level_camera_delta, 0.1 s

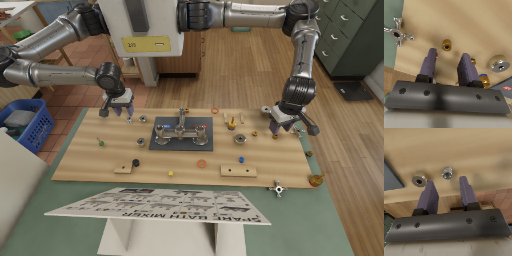R -304 559 545, 0 100 0, -100 0 5, 40. L 295 559 435, 0 100 0, -96 0 -29, 40. Base. Camera 1485, -4 78 62, 100 5 0

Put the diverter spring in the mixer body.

R501529498500500500500 L501527501500500500500 B500500500
